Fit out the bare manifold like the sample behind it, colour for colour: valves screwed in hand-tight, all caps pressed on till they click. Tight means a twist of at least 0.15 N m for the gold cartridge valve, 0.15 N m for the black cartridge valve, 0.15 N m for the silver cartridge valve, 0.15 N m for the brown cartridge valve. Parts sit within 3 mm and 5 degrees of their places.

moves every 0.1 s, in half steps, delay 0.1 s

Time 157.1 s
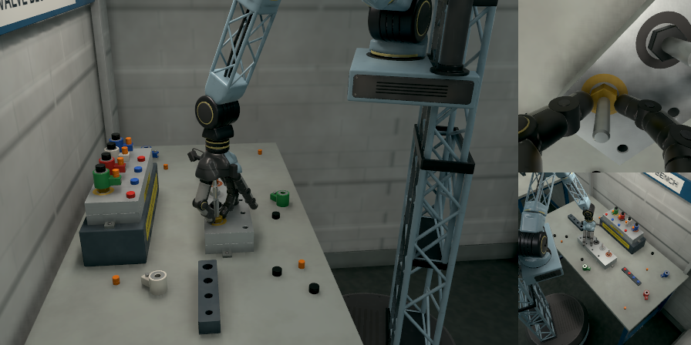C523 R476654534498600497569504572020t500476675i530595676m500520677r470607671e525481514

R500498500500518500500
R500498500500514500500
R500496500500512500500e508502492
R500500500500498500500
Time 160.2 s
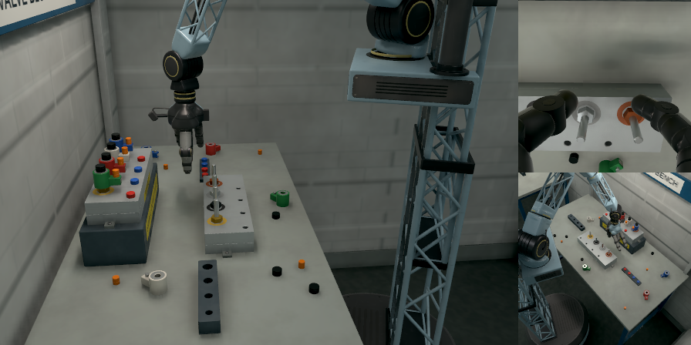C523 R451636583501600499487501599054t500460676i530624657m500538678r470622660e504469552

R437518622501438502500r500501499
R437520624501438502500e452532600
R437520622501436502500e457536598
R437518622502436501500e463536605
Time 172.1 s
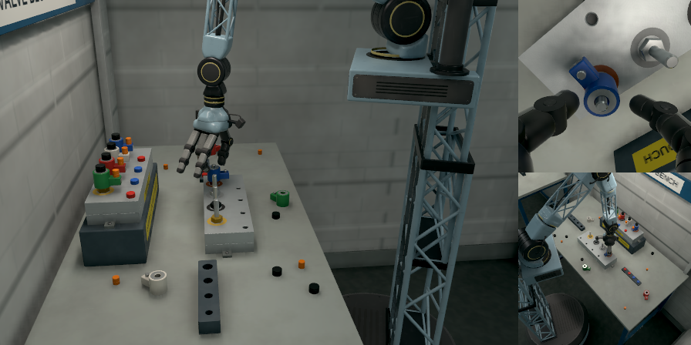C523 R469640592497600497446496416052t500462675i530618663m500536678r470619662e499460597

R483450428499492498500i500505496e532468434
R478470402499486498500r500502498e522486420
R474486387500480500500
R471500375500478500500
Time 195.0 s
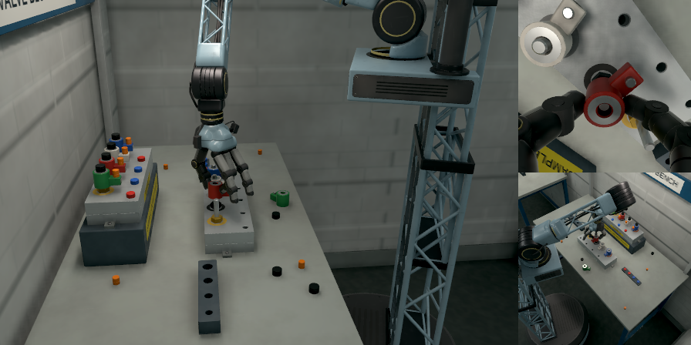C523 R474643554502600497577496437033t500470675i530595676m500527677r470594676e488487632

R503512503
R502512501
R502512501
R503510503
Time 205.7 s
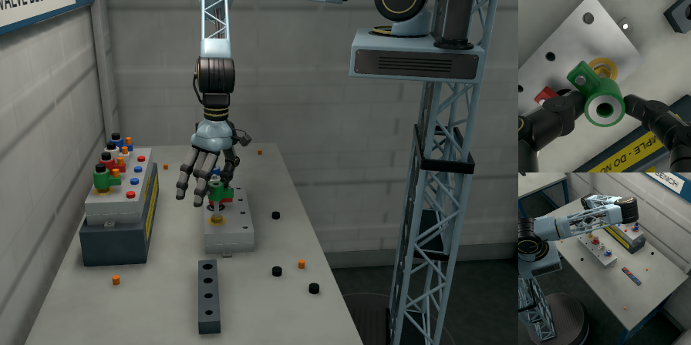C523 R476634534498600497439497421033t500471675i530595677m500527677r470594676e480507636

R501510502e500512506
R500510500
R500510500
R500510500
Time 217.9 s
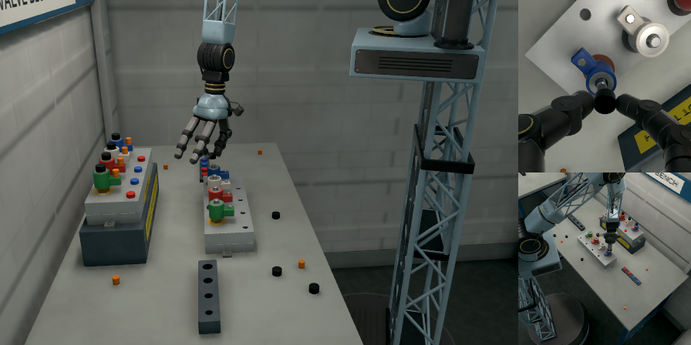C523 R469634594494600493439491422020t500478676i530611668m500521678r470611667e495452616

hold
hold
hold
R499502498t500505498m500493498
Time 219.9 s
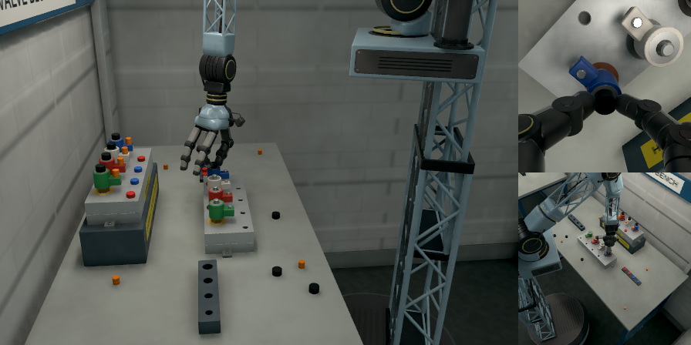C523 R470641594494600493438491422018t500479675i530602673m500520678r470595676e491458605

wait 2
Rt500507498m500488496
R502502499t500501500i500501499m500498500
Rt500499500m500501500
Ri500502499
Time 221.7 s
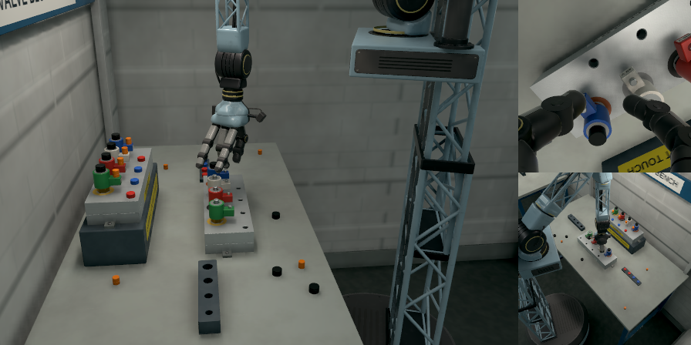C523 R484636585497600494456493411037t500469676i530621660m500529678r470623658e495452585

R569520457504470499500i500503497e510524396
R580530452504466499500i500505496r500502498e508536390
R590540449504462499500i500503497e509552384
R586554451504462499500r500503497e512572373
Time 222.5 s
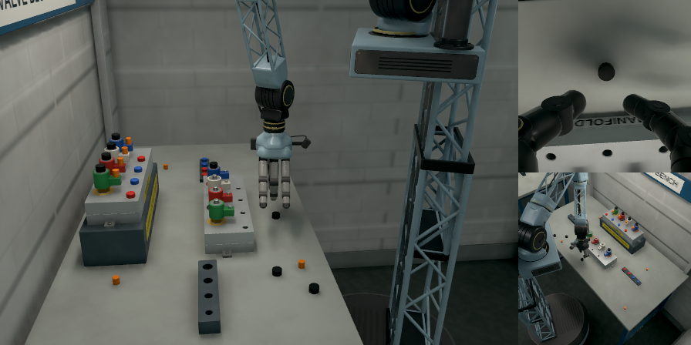C523 R515654568500600498503498400037t500469676i530622659m500529678r470622659e499475538

R506540498500492500500
R502520501
hold
hold
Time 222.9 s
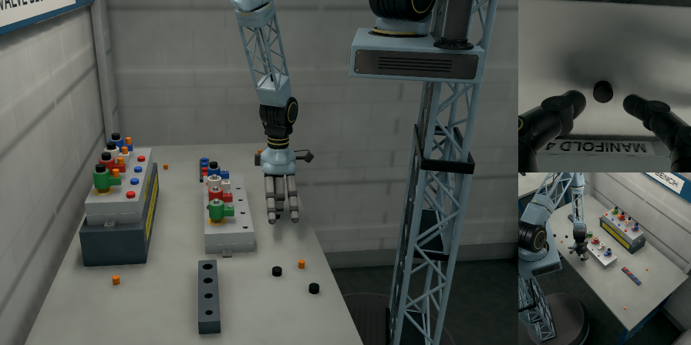C523 R517663567500600498511498401037t500469676i530625657m500529678r470622659e500486531

hold
R498504501
R496512499
R498518499
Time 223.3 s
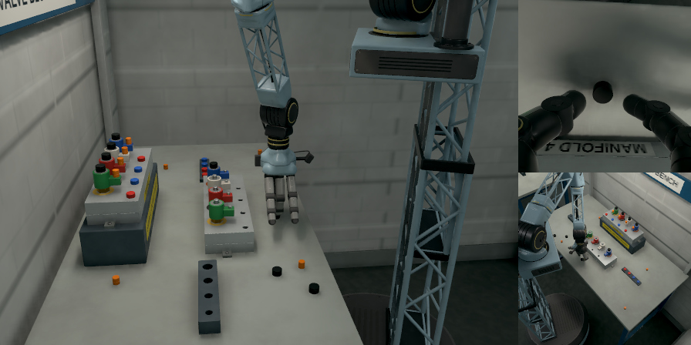C523 R517664567500600498510498401037t500469676i530625657m500529678r470622659e500486531

R498520501t500501500m500499500r500502498
R498520501t500505500m500495500
R501518502t500508500m500492500
R501512502t500511500m500489500r500503497
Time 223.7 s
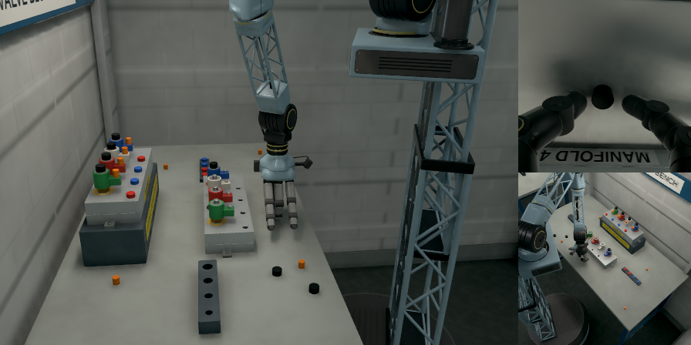C523 R516668567500600498510498401033t500471676i530625657m500527678r470621660e499490530

R500508500t500501500i500499501m500498500r500503497
Rt500503500i500496503m500496499r500501499
Rt500503499i500494505m500495498r500499501
Ri500494505r500498502
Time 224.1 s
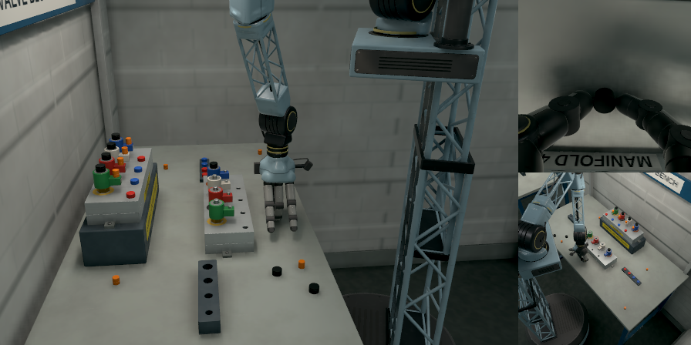C523 R516669567500600499510499401022t500476675i530622659m500521678r470620661e499492529

Ri500492506m500496499r500498501
Ri500493505r500498501
Ri500494504r500499501
R499500498i500496503r500495504
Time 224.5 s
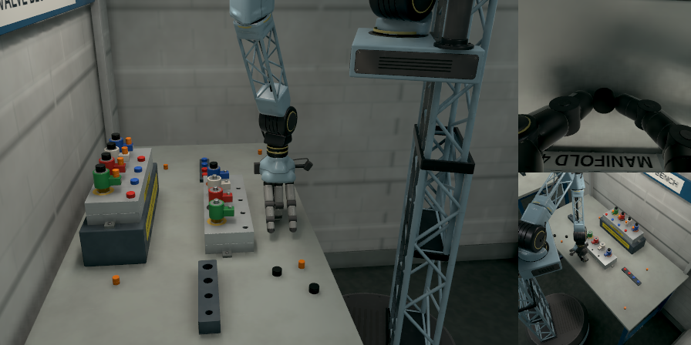C523 R516669567500600499510499401020t500477675i530614665m500520678r470617663e499492529

R499490498
R499472498498506501500r500499501
R496448501498514501500r500501499
R486428504498522499500
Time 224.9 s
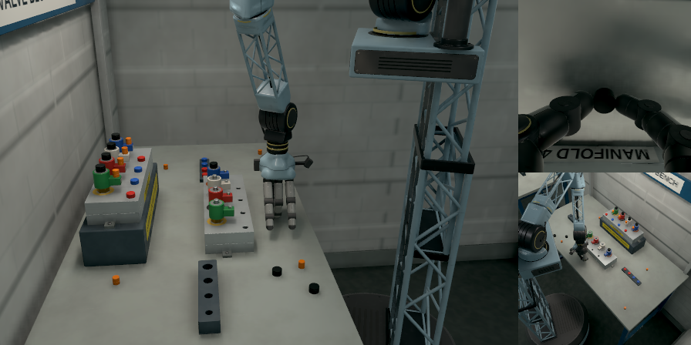C523 R516665567500600498508498400020t500477675i530611668m500520678r470614666e499489530

R469414506498530499500r500501499e497392575
R453410510496536499500r500499501e498384596
R437416510496538499500e495390621
R423428514496538501500e494404636
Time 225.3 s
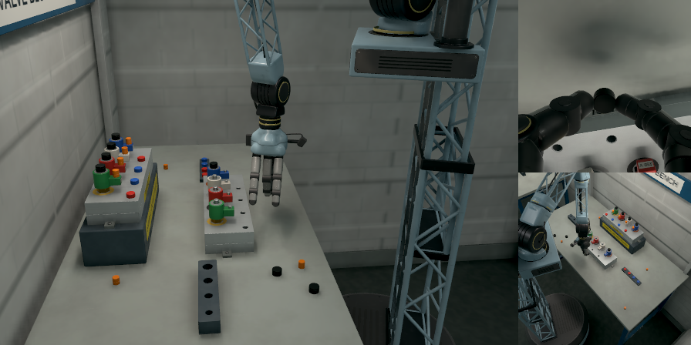C523 R509648568499600496485496401020t500477675i530611668m500520678r470615665e499468544

R413438515496536501500r500502498e495422632
R409448516496536499500e497440623
R405456515496536499500
R407466516498536501500
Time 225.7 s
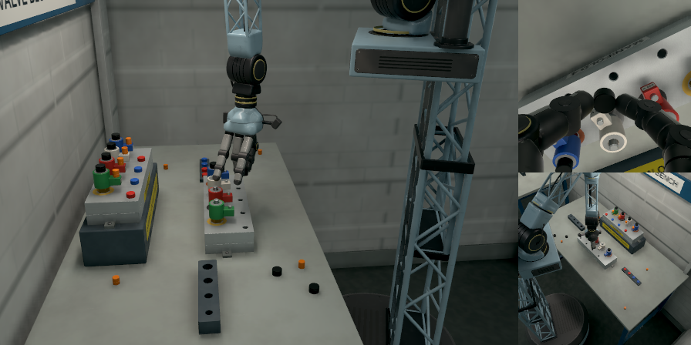C523 R490635571497600494459494409020t500477675i530611668m500520678r470613667e498451570

R417476514496532501500
R432494509496526501500
R450512507498518501500
R474524505499510502500
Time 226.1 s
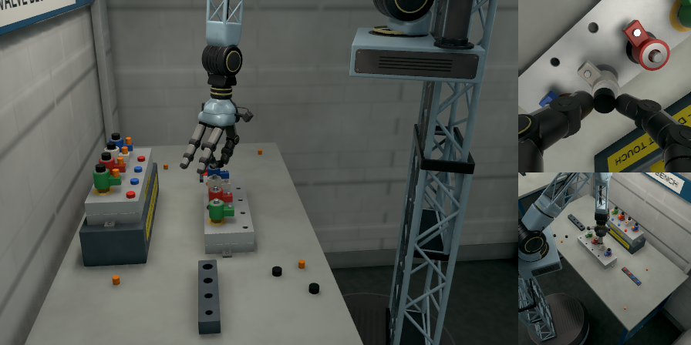C523 R474632574496600494441492420020t500477675i530611668m500520678r470612668e497449590

R490524503499506502500
R500514500
hold
R501500502
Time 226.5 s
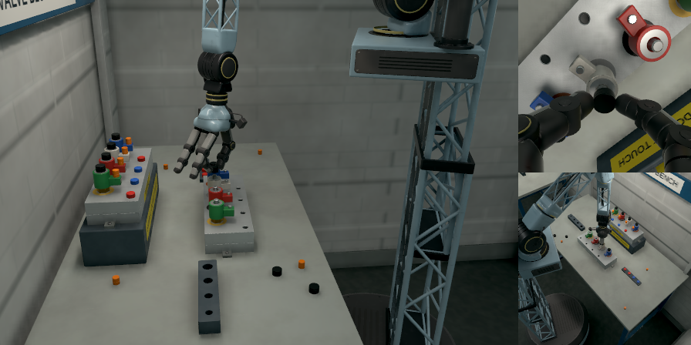C523 R472636574495600493437491423020t500477675i530611668m500520678r470612668e494453590

hold
R500502500t500504499m500493498
R500506500t500508498i500498501m500487496r500504497
R499508498t500512496i500495503m500482493r500501499
R499510498t500512496i500492505m500482493r500499501
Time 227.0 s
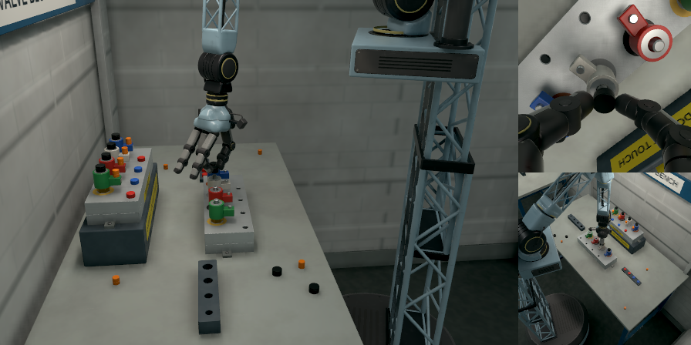C523 R472636574494600493438491422019t500477675i530611668m500520678r470612668e494453590

R500512500t500512496i500492505r500498501
R500512500i500492504r500499501
R500510500i500494503
R500508500i500495502r500501499
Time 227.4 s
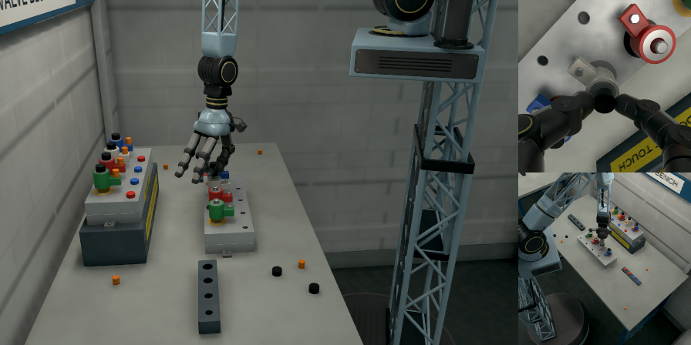C523 R471639574494600493438491422018t500478675i530602673m500519678r470607671e492455589

R500510500i500495502
R500514500
R500514500
R502510499
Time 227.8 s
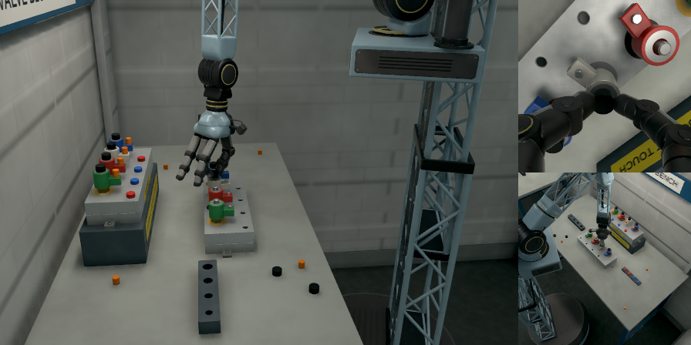C523 R471641574494600493438491422015t500480675i530596676m500518677r470604673e491457587

R502510501
hold
R500500500
hold
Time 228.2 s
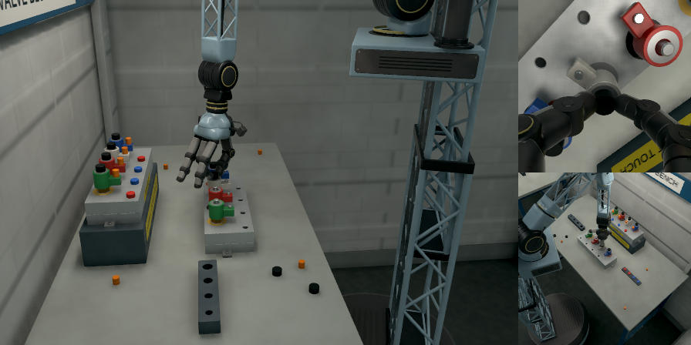C523 R471641574494600493438491422015t500481674i530595676m500519677r470603673e491458587

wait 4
Rt500506498m500490497r500503498
R500504500t500501500m500499500r500501500
Rt500500499m500501500
Rt500499500
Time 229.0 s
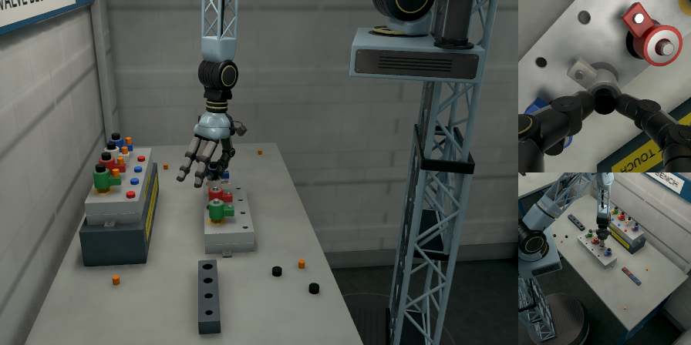C523 R472641574494600493438491422019t500478675i530595676m500520678r470602674e491458587

hold
R499498498i500502499
R501484498t500496500i500504498m500503499r500501500
R502472493500498500500t500491501i500514493m500508500r500510493
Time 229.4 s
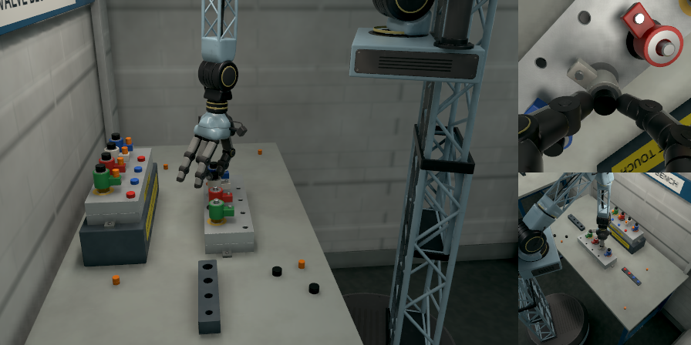C523 R472641574494600493438491422021t500477675i530595676m500522678r470603673e491458587

R513464478502496499500t500490500i500517491r500512492
R524464458502496499500t500494501i500516490m500505501r500516488
R539480430502494499500t500498500i500516489
R548500409501492498500i500512490r500507494
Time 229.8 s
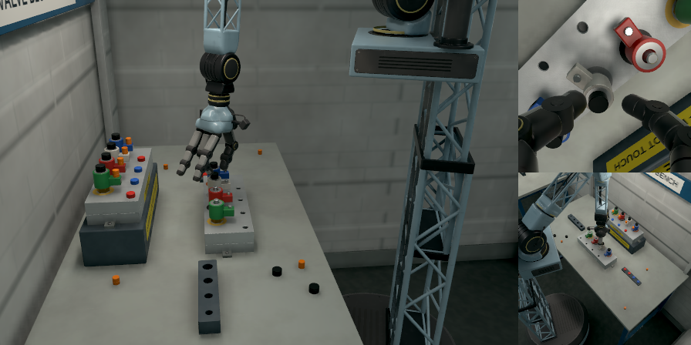C523 R474635570495600494439492421037t500468676i530611667m500528678r470613667e495452584

R555516403501492498500i500509493r500505495
R554524405501492498500r500504496
R557530400504490499500i500505496r500505496
R558532392504490499500i500503497
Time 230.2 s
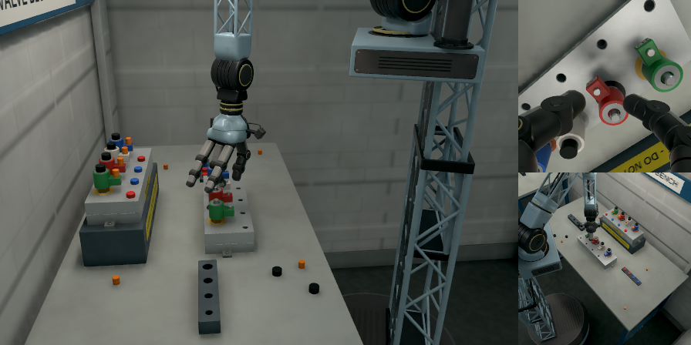C523 R485637550496600494444493418037t500468676i530622659m500529678r470622659e500453563

R561536385502490499500
R563536384502490499500
R562538391502490499500i500503497
R563536393502488499500
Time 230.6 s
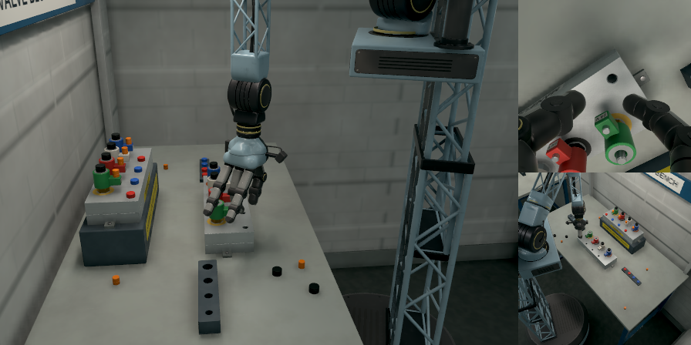C523 R497644527498600496450496414037t500468676i530622659m500529678r470625657e509460536

R562538399501490498500
R558540404502490499500
R547546419502492499500
R535548437500492500500
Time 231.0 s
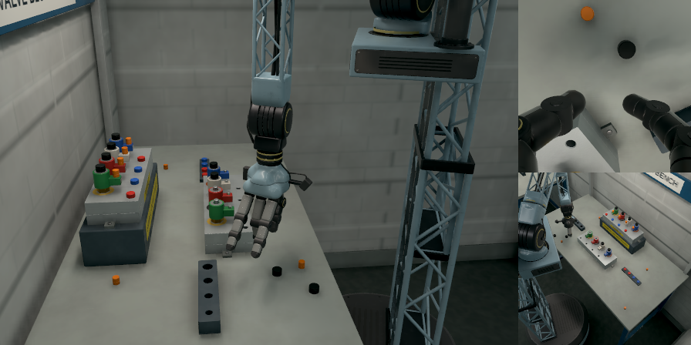C523 R510652505499600498456498410037t500468676i530622659m500529678r470625657e520468517

R518546460
R508538481500498500500
R502524493
R500510500
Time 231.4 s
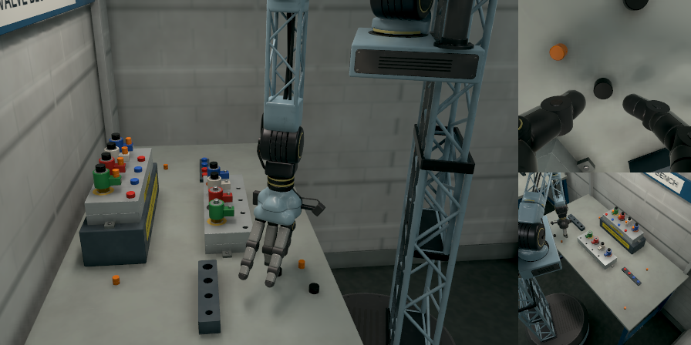C523 R515662496499600499459499409037t500468676i530622659m500529678r470625657e524478508

hold
hold
hold
R500504500
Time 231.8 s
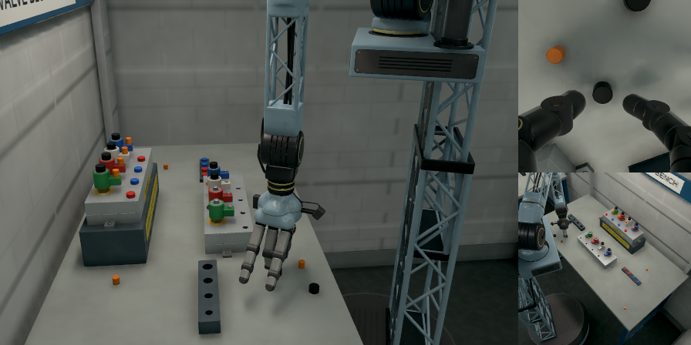C523 R515663496499600499459499409037t500468676i530622659m500529678r470625657e524479508

R499510502
R497516503
R497520503t500501500i500503497m500498500
R497520503t500505500m500494500
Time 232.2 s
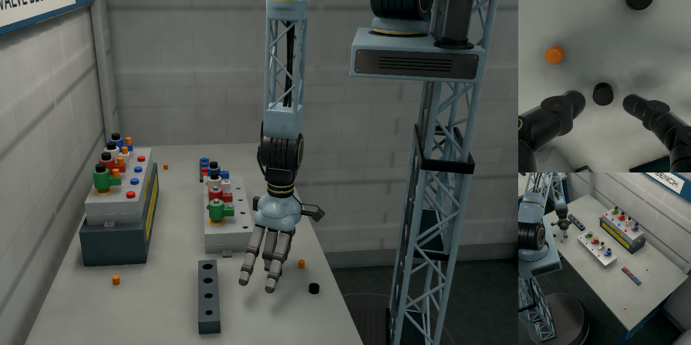C523 R514665496499600499459499409037t500468676i530622659m500529678r470625657e523481507

R499516502t500508500m500491500
R498512501t500511500i500503497m500489500
R500508500t500510500m500494500
R500504500t500504500m500495500
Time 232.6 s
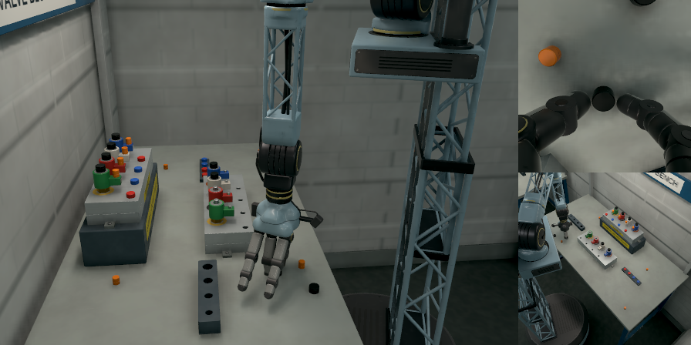C523 R514669496499600499459499409023t500475676i530621660m500521678r470625657e522485506

Rt500500499i500502498m500495498r500499501
Rt500500499i500499500m500494497r500496503
Ri500498501r500495505
Ri500499501m500496498r500495504
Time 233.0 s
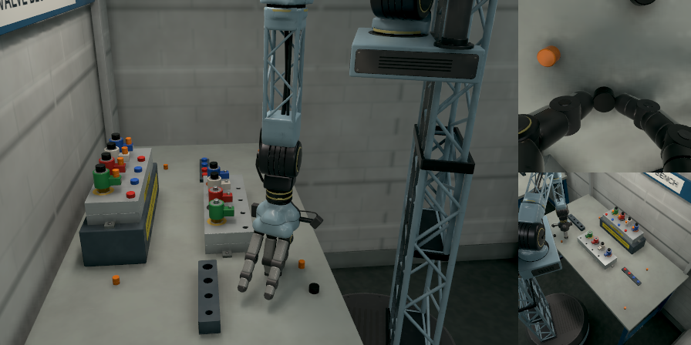C523 R514669496499600499459499409020t500476676i530619662m500520678r470623658e522485506

Ri500501499m500496499r500493505
R501500502
R501488502498500501500i500501499r500494505
R499470504i500498502r500495503
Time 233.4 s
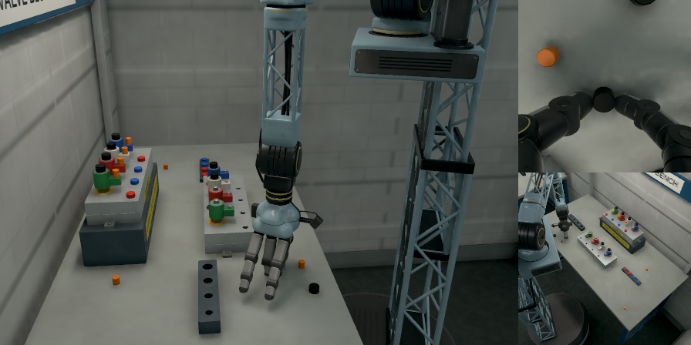C523 R514669496499600499459499409020t500476675i530617664m500520678r470616664e522485506

R491446513498504501500i500496503r500496503
R482430527498506501500i500497502r500498501
R466424550498508501500
R450426571498510501500t500502499i500499500r500499500
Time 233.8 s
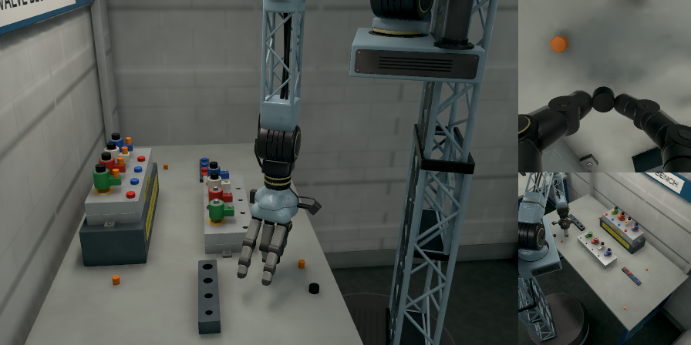C523 R512659499498600498457497410020t500476676i530614666m500519678r470611668e522475511

R440434588498512501500i500498501
R434442596498512501500i500497502
R432452603498512501500
R428458604498512501500
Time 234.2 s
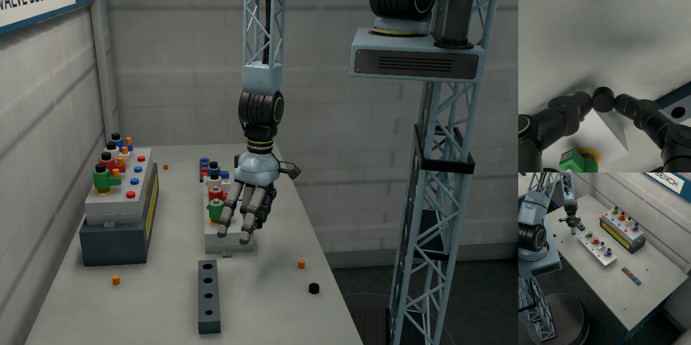C523 R500645516497600496450495413020t500476675i530612667m500519678r470610668e513461529

R428462604498512501500
R431464601498512501500
R434468594498512501500
R440474586498510501500
